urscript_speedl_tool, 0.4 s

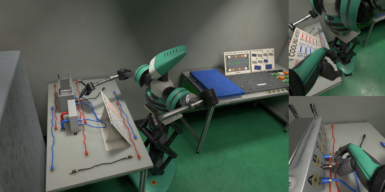R -494 1143 1627, -57 82 -7, 4 12 99, 28, tips 15 25 124, 23 68 126, 6 69 125, -10 40 66, -21 39 59. L 175 951 1008, 40 92 3, 28 -9 -96, 29, tips 15 -25 124, 24 -69 125, 7 -68 125, -10 -40 66, -21 -39 60. Base. Camera 2093, 4 56 83, 100 -8 0

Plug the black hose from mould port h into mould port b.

speedl(in_tool([0.063, -0.006, -0.093, 0.04, -0.02, -0.67]), a=5) # right
rq_move(180) # right
set_thumb([0.000, 0.000, 0.000]) # right
set_index([0.000, 0.000, 0.000]) # right
set_middle([0.000, 0.000, 0.000]) # right
set_ring([0.000, 0.000, 0.000]) # right
set_little([0.000, 0.000, 0.000]) # right
speedl(in_tool([0.000, 0.000, 0.000, 0.00, 0.00, 0.00]), a=5) # left
rq_move(177) # left
set_thumb([0.000, 0.000, 0.000]) # left
set_index([0.000, 0.000, 0.000]) # left
set_middle([0.000, 0.000, 0.000]) # left
set_ring([0.000, 0.000, 0.000]) # left
set_little([0.000, 0.000, 0.000]) # left
set_base([0.000, 0.000, 0.000])
